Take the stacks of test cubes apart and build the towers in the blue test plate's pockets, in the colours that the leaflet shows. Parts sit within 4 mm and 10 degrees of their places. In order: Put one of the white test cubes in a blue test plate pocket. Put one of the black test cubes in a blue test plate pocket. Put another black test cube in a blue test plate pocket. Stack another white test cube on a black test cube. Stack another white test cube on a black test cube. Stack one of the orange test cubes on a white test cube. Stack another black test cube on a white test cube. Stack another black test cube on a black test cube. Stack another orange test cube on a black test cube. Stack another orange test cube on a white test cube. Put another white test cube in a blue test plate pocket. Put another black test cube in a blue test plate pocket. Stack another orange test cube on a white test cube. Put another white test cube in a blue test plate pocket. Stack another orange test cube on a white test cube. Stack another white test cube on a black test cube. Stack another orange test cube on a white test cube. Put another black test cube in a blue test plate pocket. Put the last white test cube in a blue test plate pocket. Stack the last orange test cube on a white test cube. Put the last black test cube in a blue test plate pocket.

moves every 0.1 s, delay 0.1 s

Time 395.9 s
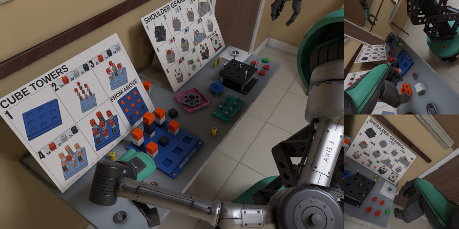C546 R604625496493599507426490567040t515519624i521574625m504574625r488575622l473577609e712580482 L480661344477595522436502423022t515479624i515427625m506456574r490460566l478461559e552612299

L500528499500509502500
L501517500
L500507500
L500503500
hold
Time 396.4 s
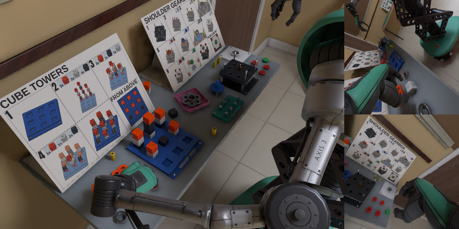C546 R604625496493599507426490567040t515519624i521574625m504574625r488575622l473577609e712580482 L480672343477594526428501431022t515479624i515427625m506456574r490460566l478461559e550615302

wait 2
L501506500e501499499
L501513500500499501500e501501500
L501515500
L500513500
L501509499
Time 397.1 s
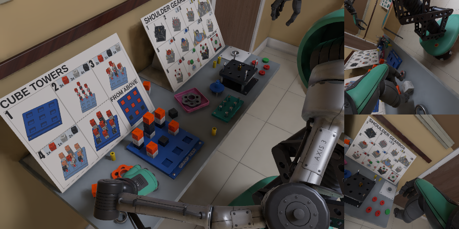C546 R604625496493599507426490567040t515519624i521574625m504574625r488575622l473577609e712579482 L480677344476594525428501430022t515479624i515427625m506456574r490460566l478461559e550615302

L500505500
hold
hold
hold
L500500500501500500500t500495500i500505500
hold
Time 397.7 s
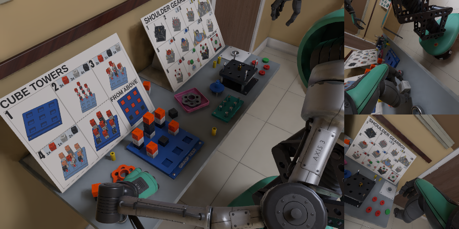C546 R604625496493599507426490567040t515519624i521574625m504574625r488575622l473577609e712579482 L480679344476594525428501430022t515479624i515427625m506456574r490460566l478461559e550616303

Lt500495500i500505500
Lt500495500i499505500
Lt500496500i500505500
Lt500496500i500505500
Lt500500499i500502500
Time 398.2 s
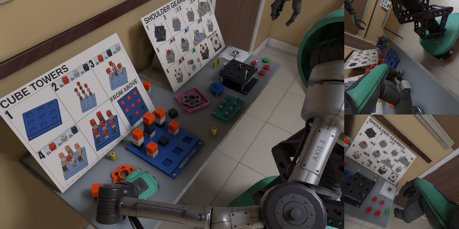C546 R604625496493599507426490567040t515519624i521574625m504574625r488575622l473577609e712579482 L480679344476594526428501430012t515472625i515434626m506456574r490460566l478461559e550616303

L500498499t501495498i501506498
L500493500t501489497i501511496m500500497r500500497l501499498
L500486501t501485496i502514495
L501473504500499500500i502513496m500500497r500500497l501499497
L503463509500498500500m500500497r500500497
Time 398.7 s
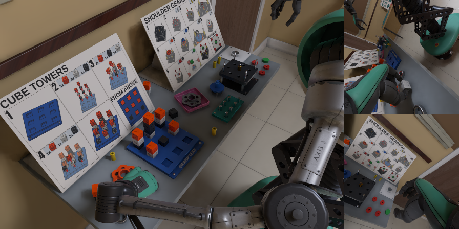C546 R604625496493599507426490567040t515519624i521574625m504574625r488575622l473577609e712579482 L480676344476594526428501430010t515471624i515436625m506456572r490460564l479460558e550616302

L506463519500497500500m500500497r500500497l500500498
L510469530500497500500m500500497r500500497l500500498e505496495
L513481541500496500500m500500497r500500497l500500498e504499497
L515491548501495500500
L516500552501495499500t502486496m500500497r500499497l500499498
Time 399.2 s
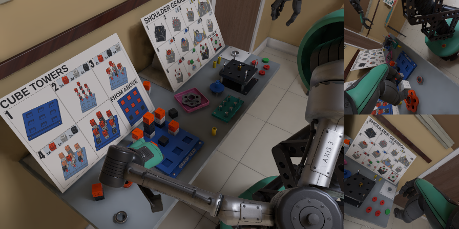C546 R604625496493599507426490567040t515519624i521574625m504574625r488575622l473577609e712580482 L484660355475594524432500427010t515471624i516436625m506456567r490460560l479460554e553614300

L516504553501495499500
L516507554501495500500m500500497l500499498
L516509552501495501500e492503507
L514511545501496501500m500499498r499499499
L511513535
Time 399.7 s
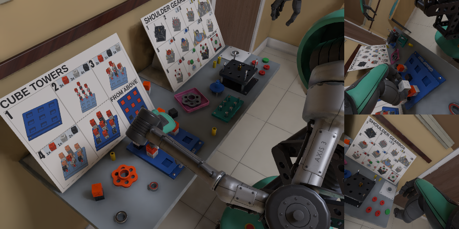C546 R604625496493599507426490567040t515519624i521574625m504574625r488575622l473577609e712580482 L492663382473594522439501421010t515471624i516436625m506456563r490459557l478459552e551617302

L507513521501499500500
L503511509r500498499
L500507502
L500504500
hold
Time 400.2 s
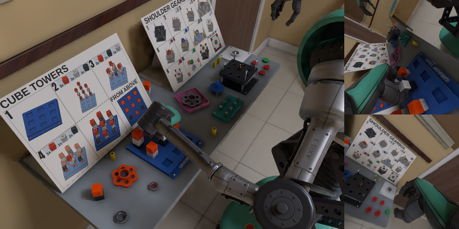C546 R604625496493599507426490567040t515519624i521574625m504574625r488575622l473577609e712579482 L495668392473594521441501419010t515471624i516436625m506455562r490457556l478459551e548618305

hold
hold
L500503500501499500500
L501506501
L501507501501499500500
L500506501
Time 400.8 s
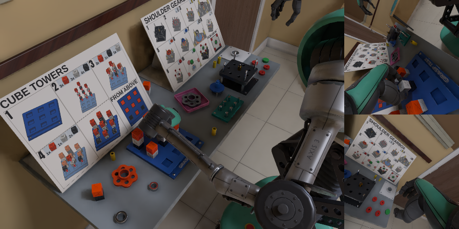C546 R604625496493599507426490567040t515519624i521574625m504574625r488575622l473577609e712579482 L496670393473594522442502419010t515471624i516436625m506455562r490457556l478459551e549619305

L500504500
L500503500
hold
hold
L500500500
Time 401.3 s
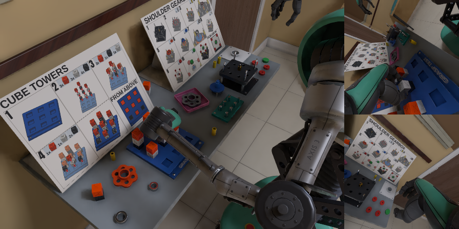C546 R604625496493599507426490567040t515519624i521574625m504574625r488575622l473577609e712579482 L496671393472593523442503419010t515471624i516436625m506455562r490457556l478459551e550619305

hold
hold
hold
L500500500
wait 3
Lt503487497i501512497
Lt501494499i500506499
Lt499500500i501500500
L500501500500500501500t500501500i501499500
Lt500502500i501499500
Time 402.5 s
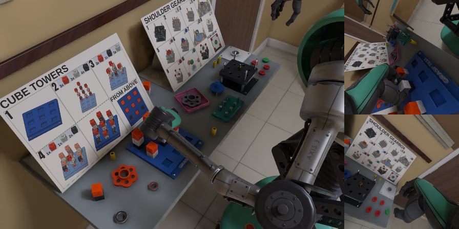C546 R604625496493599507426490567040t515519624i521574625m504574625r488575622l473577609e712579482 L496671393472593523442503419011t515472624i516435625m506455562r490457556l478459551e550619305

L500499500500500500500t500502500i500498500
L500497500t500503500i500497500
L500492500t500505500i499495500m500501505r500501502l500501503
L500486500t500505500m500502507r500502506
L499473503500498499500i499497500m500502508r500502504
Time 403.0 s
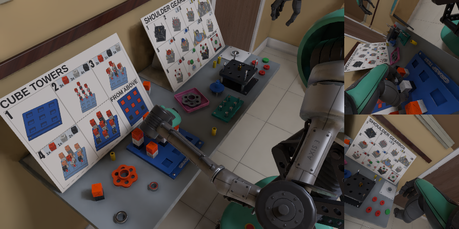C546 R604625496493599507426490567040t515519624i521574625m504574625r488575622l473577609e712579482 L496669393472593523442502419019t515477624i515429625m506456566r490458558l478459553e550619305

L498463508500496499500i500498500m500500506r500503504l501502503
L497462517501495499500m500500502r500501505l501502503
L495467527502495499500m500500502l501501503
L491477538502493498500m500500502e470489514
L489488546502492498500r500500502l500500502e465485518
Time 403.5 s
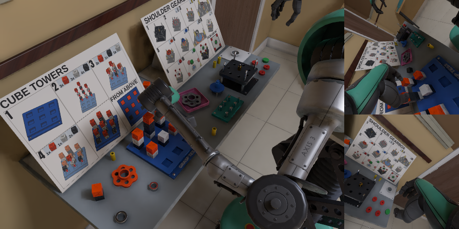C546 R604625496493599507426490567040t515519624i521574625m504574625r488575622l473577609e712579482 L494653401472593522448505415021t515479624i515427626m506457572r490460565l479461557e544616306

L489497551503491499500m500499502
L489502553503490499500r500500501
L488505553503490499500
L487505551504490499500e477503536
L487506551505490499500e488521541
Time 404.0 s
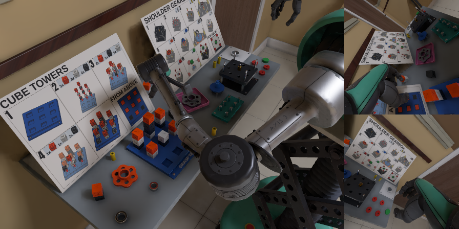C546 R604625496493599507426490567040t515519624i521574625m504574625r488575622l473577609e712579482 L488653428472594519463508407022t515479624i515427626m506456574r490460566l479461559e526608319

L488509552504491499500
L488512551503492500500
L488516547503493500500
L490520537503495500500
L491523525502497500500
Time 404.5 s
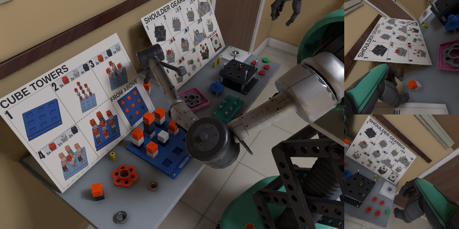C546 R604625496493599507426490567040t515519624i521574625m504574625r488575622l473577609e712579482 L481660454471594520478514403022t515479624i515427626m506456574r490460566l479461559e523621346

L494519513501498501500
L497513505
L499506501
L500503500
hold
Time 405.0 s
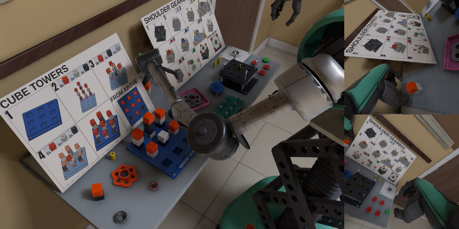C546 R604625496493599507426490567040t515519624i521574625m504574625r488575622l473577609e712579482 L479665458470593520480515403022t515479624i515427626m506456574r490460566l479461559e524624351

L500501500
hold
hold
L501507501501499500500
L502513501
L502516501
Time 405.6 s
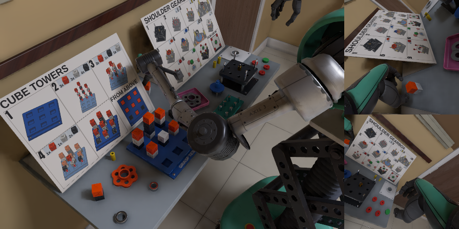C546 R604625496493599507426490567040t515519624i521574625m504574625r488575622l473577609e712579482 L479667458470593521480515403022t515479624i515427626m506456574r490460566l479461559e524624351

L500513501
L500510500
L500506500
L501502500
hold
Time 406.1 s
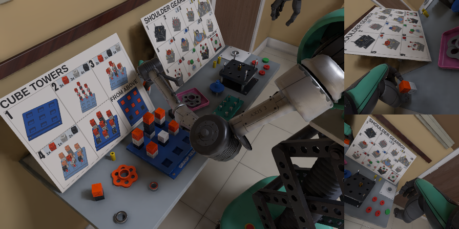C546 R604625496493599507426490567040t515519624i521574625m504574625r488575622l473577609e712579482 L479673458470593521481515403022t515479624i515427626m506456574r490460566l479461559e526626352

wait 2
L499500499500499500500t500496500i500505500
hold
Lt500496500i500505500
L500499500t500497500i500505500
Lt500497500i500505500
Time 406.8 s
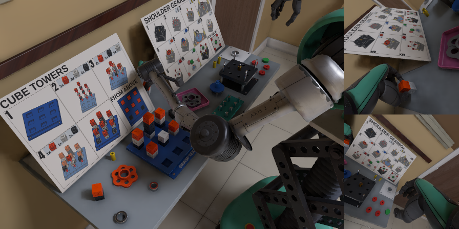C546 R604625496493599507426490567040t515519624i521574625m504574625r488575622l473577609e712579482 L479673458469593521482515403015t515475624i516432626m506456574r490460566l479461559e526626351

Lt500497500i500506500
Lt500496500i500506500
L500499499t500498500i500504499
L503495497t501492498i501509497m500500498r500499498l500499499
L508489494t501486496i502513495m500500497r500500497l501500497
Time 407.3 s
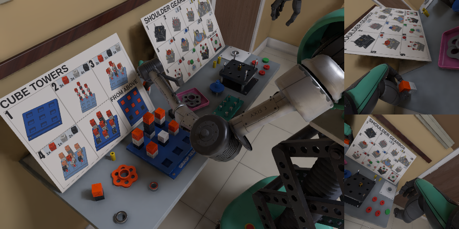C546 R604625496493599507426490567040t515519624i521574625m504574625r488575622l473577609e712579482 L479673458469593521482515403012t515473625i515436626m506456574r490460566l479461559e526626351

L517480487500502500500t501485496l501499497
L526473480500505500500t501484496i502514496m500500497r500500497
L532470474500507500500m500500497r500500497l501499498
L534469469500508499500m500500497l500500498
L530474461500510499500m500500497r500500497l500500498
